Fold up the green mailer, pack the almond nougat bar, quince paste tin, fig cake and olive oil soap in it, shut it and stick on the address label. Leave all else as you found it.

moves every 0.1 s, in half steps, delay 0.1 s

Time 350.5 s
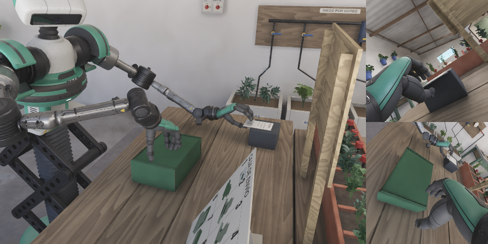C524 R482620464500600500556500583073t515502624i521591625m504590625r487592621l473591608e390578426 L570638557581547465457588520026t515474624i521432625m504433625r487433622l472430610e455606621

Li500505500m500505500r500505500l500506500
Lt500496500i500506500m500505500r500505500l501506500
Lt500496500i500506500m500505500r500505500l501506500
Lt500496500i500506500m500505500r500505500l500506500
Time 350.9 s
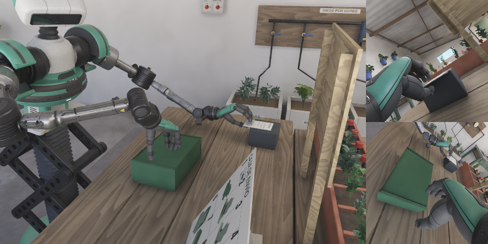C524 R482620464500600500556500583073t515502624i521591625m504590625r487592621l473591608e390578426 L570638557581547465457588520016t515470624i521439626m504439625r487439622l472437610e455606621

Lt500496500i500506500m500505500r500505500l500506500
Lt500496500i500506500m500505500r500505500l500506500
Lt500496500i500506500m500505500r500505500
Lt500496500i500502499m500505500r500504500
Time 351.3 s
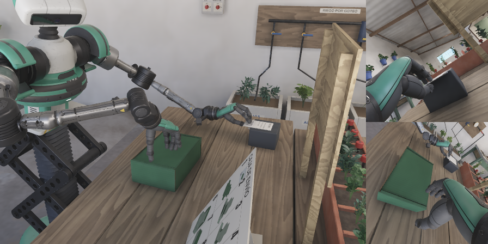C524 R482620464500600500556500583073t515502624i521591625m504590625r487592621l473591608e390578426 L570638557581547465457588520006t515465624i521445626m504444625r487444622l472444610e455606621

Lt500496500m500501500
Lt501488496i500509497m501504498r500505500l500504500
R500500500 Lt503475489i499517494m501507496
Lt504466482i498522490m501511494r501506497
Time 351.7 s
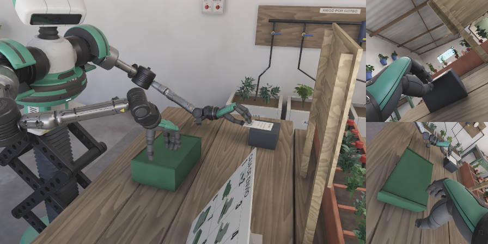C524 R482620464500600500556500583073t515502624i521591625m504590625r487592621l473591608e390578426 L570637557581547465457588520001t515463625i521447626m504447626r487449622l472447610e455606621

Lt504467482r502507496
L497502500i496521490m500510495
L491502503t504467483r501505498
L484500507
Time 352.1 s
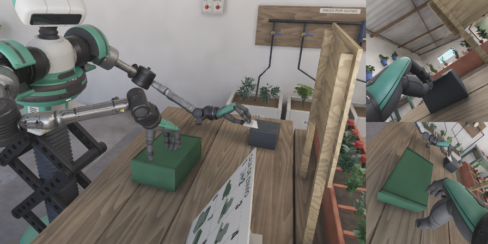C524 R482620464500600500556500583073t515502624i521591625m504590625r487592621l473591608e390578426 L570637557581546465458589519000t516460624i521449626m504448625r488451622l472451610e455606621

L479498510
L474496511500500500500
L470492512497502497500
L469484514496502496500
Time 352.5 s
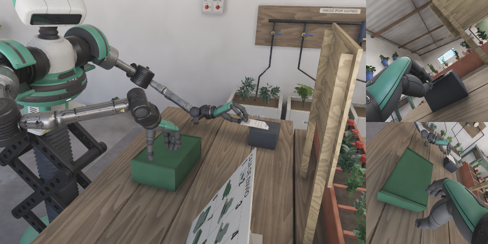C524 R482620464500600500556500583073t515502624i521591625m504590625r487592621l473591608e390578426 L566636558582545465459589519000t516460624i521449626m502449625r487451622l472451610e453607626

L466478514497500494500
L472478511497500494500
L486486505t503468483i497522489r501504498
hold
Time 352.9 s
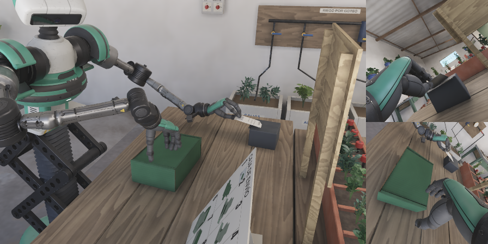C524 R482620464500600500556500583073t515502624i521591625m504590625r487592621l473591608e390578426 L560632561584541463463591518000t516459624i521449626m503450624r487452621l472451610e449605632

hold
hold
L496480501497500497500
L490460501497500494500
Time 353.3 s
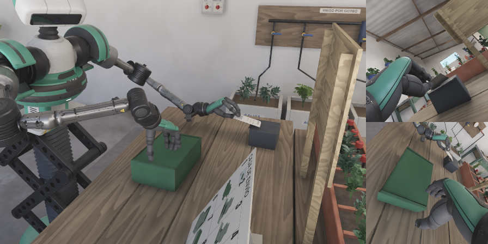C524 R482620464500600500556500583073t515502624i521591625m504590625r487592621l473591608e390578426 L559632561584541463463591517000t516460624i522449626m503451624r488453621l472451610e449605632

L476448498497500494500
L458448494497500494500
L438450488497500494500
L424456482
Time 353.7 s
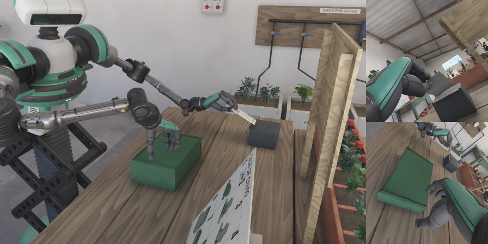C524 R482620464500600500556500583073t515502624i521591625m504590625r487592621l473591608e390578426 L556624561585537462466593516000t516459623i522449626m503451624r488453621l472451610e447603637

L417470469
L416486459499500499500t502470483i497523488
L415496455
L413498453e489508503
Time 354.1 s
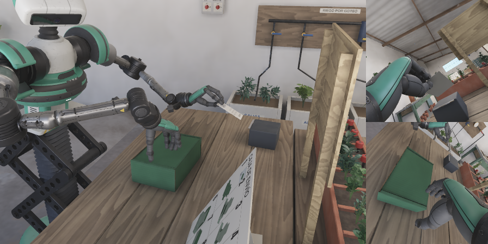C524 R482620464500600500556500583073t515502624i521591625m504590625r487592621l473591608e390578426 L538616555586535462468594515000t516459623i521449626m503451624r488453621l472451610e442601644

L413498453
L416498453
L417498449
L419500445
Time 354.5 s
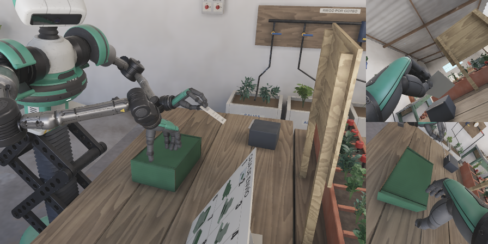C524 R482620464500600500556500583073t515502624i521591625m504590625r487592621l473591608e390578426 L520615545586535462469594514000t516458623i521448626m503451624r488453621l472451610e439603644

L423500438500500500500
L426502435501500501500t501471485i497525488e494544462
L429500435
L429500435
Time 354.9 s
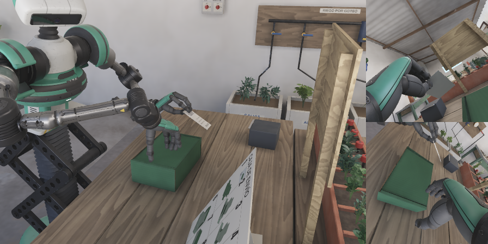C524 R482620464500600500556500583073t515502624i521591625m504590625r487592621l473591608e390578426 L503616533586535463468594514000t516458623i521448626m503451624r488453621l472451610e436612638

L429502432
L432504432
L445508434501502501500
L459510437e493534440
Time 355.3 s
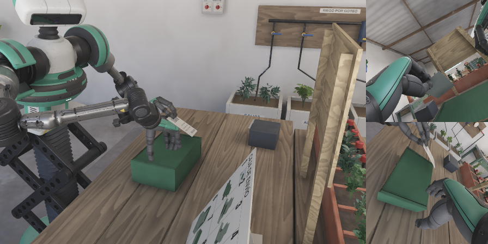C524 R482620464500600500556500583073t515502624i521591625m504590625r487592621l473591608e390578426 L490616521586535463468594515000t516459623i521449626m503451624r488453621l472451610e433622627

L466510439500500503500
L464510440
L464510440
L467510446501502501500
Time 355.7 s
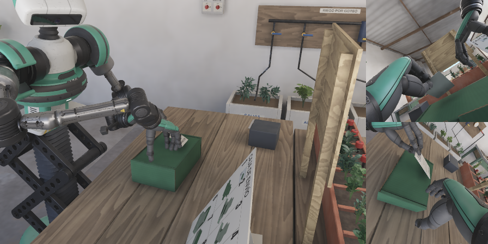C524 R482620464500600500556500583073t515502624i521591625m504590625r487592621l473591608e390578426 L481618508585537463466593515000t516459623i521449626m503451624r488453621l472451610e430630614

L478506466
hold
L500500500
hold
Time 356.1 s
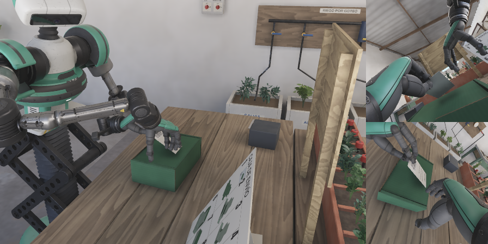C524 R482620464500600500556500583073t515502624i521591625m504590625r487592621l473591608e390578426 L476620498585537463466593516000t516459623i521449626m503451624r488453621l472451610e428632606

L500500500
hold
R507502510500498500500t500506500i500494500m500494500r500494500l500494501 L500504500501502496500
R522506529500496500500t500512500i500489500m500489500r500488500l500488501 L501510501506506486500
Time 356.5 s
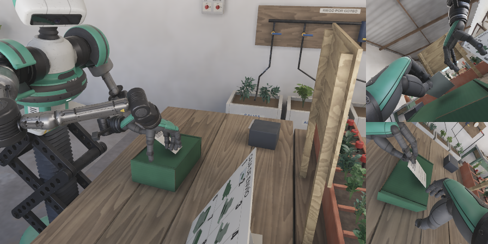C524 R482620464500600500556500583073t515503624i521591625m504590625r487591621l473591609e390578426 L476620498585537463466593516000t516459623i521449626m503451624r488453621l472451610e428632606

R533508543500496500500t500512500i500488500m500488500r500487500l500490500 L501516501507510479500e525484520
R536508546499496499500t500505500i500494500m500498500r500494500l499497499 L503516500509512475500
R534508547499494499500t500508500i500496500m500498500r500495500l499498499 L503516500506510477500t500470484
R532512547t499500500m500497500r500498500l500499500 L500516500503506486500
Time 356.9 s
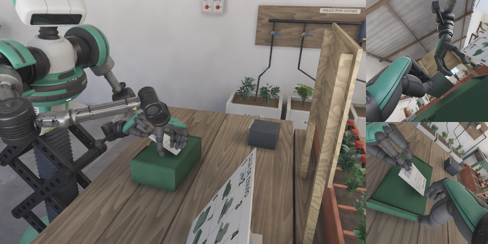C524 R489622472500600500553500585050t515514624i521579625m504580625r487579621l472580610e397579429 L476622499587526459482596523000t516459623i521449626m503451624r488453621l472451610e432630610

R530514549501496499500t500503500i500497500m500495500r500497500l500498500 L497514500500504492500
R526518547t500511498i500493499m500497499r500499500 L497512503499502493500
R525520549501498499500t500502500i500498500m500499500e529504525 L497514503497500494500
R522522548501498499500t500507499i500496500m500497500 L497516503497500494500
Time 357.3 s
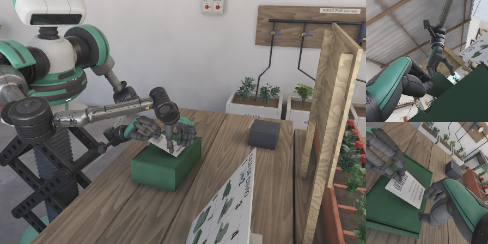C524 R495625482501600501551499586037t515522624i521573625m504575625r487576621l472578609e405581435 L476625499588520457489597523000t516459623i521449626m503451624r488453621l472451610e434629611

R518516539t500496501i500502501m500500501 L499512501
R508508520i500502500
Rm500501500
hold
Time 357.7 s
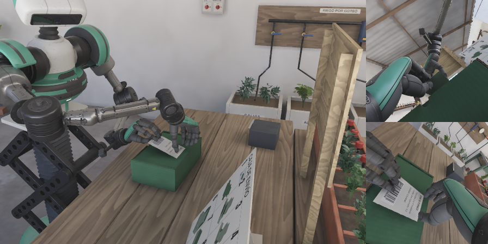C524 R498628489501600501550498587040t515520624i521574625m504575626r487576621l472578609e409582440 L476627499588518456491597522000t516459623i521449626m503451624r488453621l472451610e433629610

hold
R497508497 L499500499
R496516496 L499500496
R494516497
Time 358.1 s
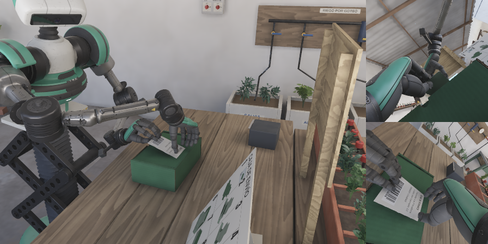C524 R498629488501600501550498587041t515519625i521575625m504575625r487576621l472578609e409582439 L476627499588518456491597522000t516459623i521449626m503451624r488453621l472451610e433629610

R497512500
R499508501
R499508501
hold
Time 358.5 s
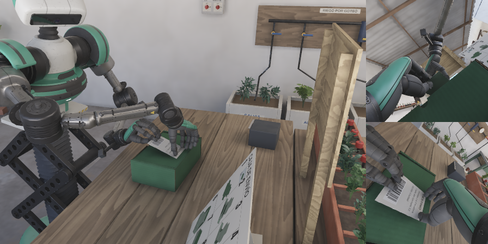C524 R497631488501600501550498586041t515519625i521575625m504575625r487576621l472578609e408583439 L476627498588518456491597522000t516459623i521449626m503451624r488453621l472451610e433629610

hold
L500494500504500507500t499484494i498513495m501504498r500501499
Rt500499500 L500492500508498517500t501500500i500499500m500501500r500501500
L497492503509498524500t500501500m500499500r500499500l500499500
R500510500 L490494504511500526500t500501500i502498501m500498500r500498500l500498500
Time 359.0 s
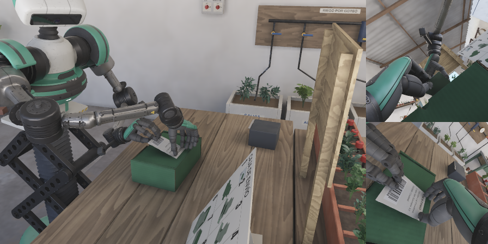C524 R497631488501600501550499587041t515519624i521575625m504575625r487576621l472578609e408583439 L476627498587524457486596525000t515460624i520449626m503451625r487453621l472451610e433629610

L486496505509500524500t500500499i501496501m500497500r500497500l500497500
Rt501499500 L481498507511500523500t500500499m500497500r500496500l500496500
R497508500 L480498508508500520500t499507499i500487500m500490500r500489500l500490500
R497510500t502500500 L477498511508500517500t499508500i500485500r500489500l500488500
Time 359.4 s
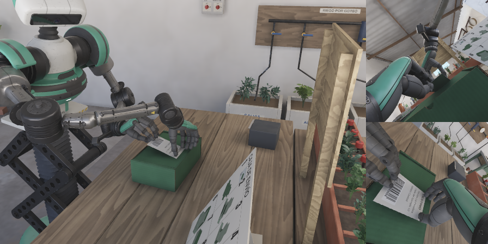C524 R498631488501600501550499587042t514518624i521575625m504575625r487576621l472578609e408583439 L473627499582540460471591531000t516464624i521448626m503449624r488451621l472449610e429630613

L477494517505500514500t499508501i500489500m501493501r500491501l500492500
R499504499 L476488524505500511500t500501501i500499499l500495500
R499506499 L484482532504500507500t500497500
L497480537503500506500t500496500e505484534
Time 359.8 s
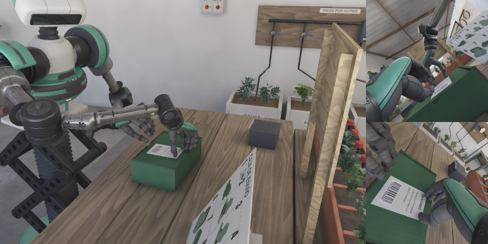C524 R497632488501600501550498587042t515518624i521575625m504575625r487576621l472578609e408584439 L468626503576553462460584536020t515472624i521435626m503439625r488439622l472437610e427630616

R500508500t500500501 L502486526
R500510500
hold
hold
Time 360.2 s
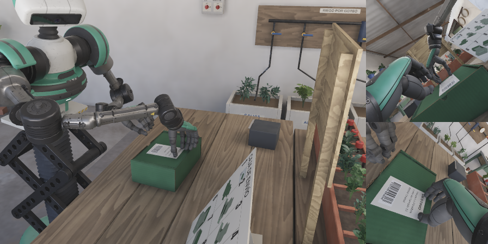C524 R497632488501600501550498587042t515518624i521575625m504575625r487576621l472578609e408584439 L467623508575555463458583537015t515468624i521438625m504439625r488438622l472435610e427628620

hold
hold
hold
R497498500t500503500i500497500m500497500r500497500l500498500 L526484530494494503500t500503500i500497500m500496500r500497500l500497500
R494486503t500506500i500495500m500495500r500495500l500496500 L553468560490490507500t500509500i500492500m500491500r500491500l500492500
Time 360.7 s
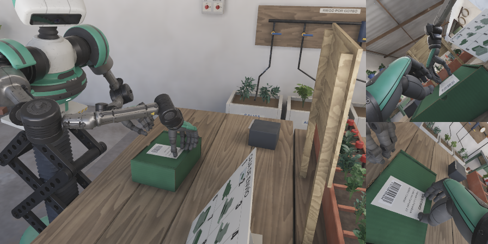C524 R497632488501600501550499586041t515519625i521575625m504575625r487576621l472578609e408584439 L467623508575555463457583536015t515468624i521438625m504439625r488438622l472435610e427628620

R480484514501498499500m500495500r500495500l500496500 L567460575489488508500t500514500i500487500m500486500r500487500l500487500e520460558
R464490523500498500500t500505499i500498500m500499500r500496500l500496500 L567462572489488508500t500516500i500484500m500485500r500488500l500485500
R466504519t501512497i500494499m500497499 L571468571491490506500t500517500i500483500m500484500r500484500l500483499
R480510508t500502500i500499500m500499500 L575476572497494503500t500518500i500483500m500483500r500481500l500484498
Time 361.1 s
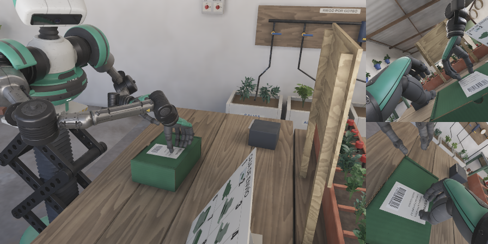C524 R492630491501600501549499587030t515526624i521570625m504570625r487570621l472573609e406583437 L481615523574556464450583526047t515484624i521422625m504422625r488424622l472419610e431621631

R494516503t500506499i500497500m500498500 L578482569501496501500t500518500i500483500m500482500r500482500l500486496e523428561
R500518500t499494501i500502500m500500501 L578482566501496501500t500516500i500483500m500482500r500485499l500487494
R500516500500498500500i500501500 L578480566501494501500t500514499i500487499m500486500r500488500l500489495
R500516497 L578480566501494501500
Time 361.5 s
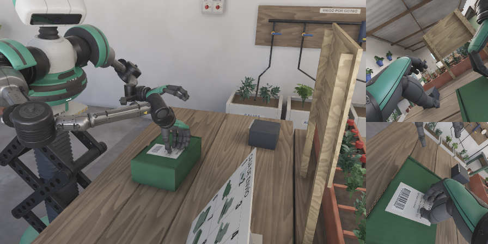C524 R491633492501600501549498587023t515530623i521568625m504568625r488569621l472572609e404584436 L497611538575557466448582524092t515506624i521399625m504399626r487401622l472400605e435607644

R499516496t499494502 L582484562501492504500t500504499r500494500l500498499
Rt499493502i500501501m500503501 L585486560501490504500l500499500e514446523
Rt499492502e499498499 L589488558503488506500
Rt499490502i500502501 L584488555503488506500
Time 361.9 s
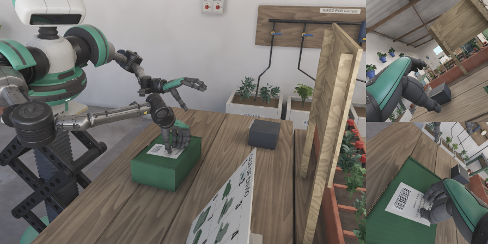C524 R491632492502600501549498587023t516530624i521568625m504568625r488569621l472572609e404585437 L514608551575560471444580522096t515512623i521395624m504394626r487393622l472395602e437594651

L555492536
Rt499489501 L521498513
Rt499488501i500503500 L503500500
Rm499502500
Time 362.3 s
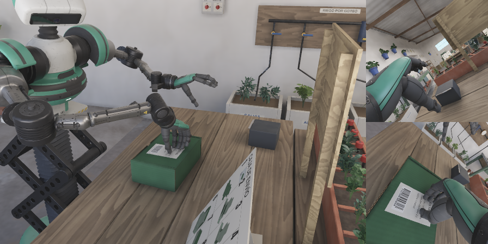C524 R491632492502600501549498587025t516528624i521567625m504569625r488569621l472572609e405584436 L524607558574562475442579520096t515512623i521395624m504394626r487393622l472397603e438589652

Rt499489501
Ri500503501m499502501
Rt499494501i500501500
Rt500502500i500498500m501499500
Rt500509499i500496499m501498500
Rt501512498i500494499m501497499
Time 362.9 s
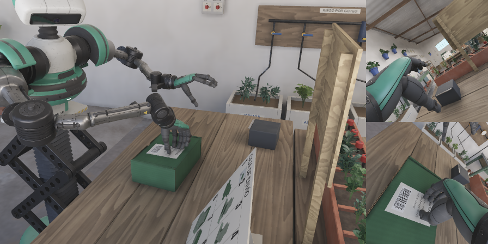C524 R491633492502600501549498587029t515525624i521568625m503569625r488569621l472572609e405584436 L524607557575562475442579520096t515512623i521395624m504394626r487393622l472397603e438589652

Rt500510498
Rt500507499i500499500m500498500
Rt500503500i500502501m500500501
Rt500499501i500503501
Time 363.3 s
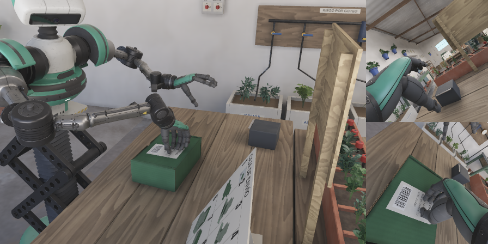C524 R491633491501600501549499587018t516532623i521562624m504567624r488569621l472572609e404584436 L523607557575562475442579520096t515512623i521395624m504394626r487393622l472397603e438589652

Ri500502501m500500501r500495500l500494500
R500506500t500510498i500496499m500497500r500492500l500491500
R500492500t502522492i500489496m500494498
R486484505500508500500t503531486i499484494m500491497r500495500
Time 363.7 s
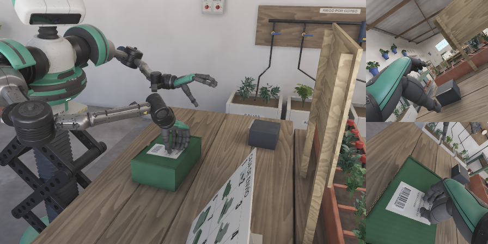C524 R491633491501600501549499587018t516531623i521563625m504565624r487566621l472568610e404584436 L524607557575562475442579520096t515512623i521395624m504394626r487393622l472397603e438589652

R464482512500516500500t503522489i499488495m500492497r500497500l501497500
R459494512500514500500t502515493i499489497m500495499
R474506508t499484508i501504503m500504504
R491514503t499485507i501502502m500502503
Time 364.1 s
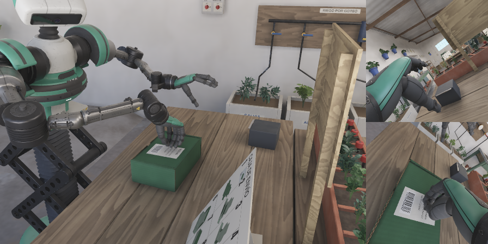C524 R487630493501600500555499584000t516550617i520557623m504556622r487560621l472562610e400583433 L524607557575562475442579520096t515512623i521395624m504394626r487393622l472397603e438589652

R501518501t500496503i501499500
R501516499t500495501i500500501
R500512500
R499514499t500495501m500501501
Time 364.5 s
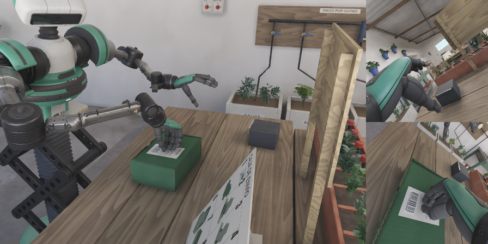C524 R485633494501600501556499583003t515539623i521558625m504558625r488559621l473561610e399584432 L524607557575562475442579520096t515512623i521395624m504394626r487393622l472397603e438589652

Rt500496501
Rt500495502
R497514497i500503501
Ri500504501m499501501
Rt500494502
Rt500493502
Rt501492502i501504501
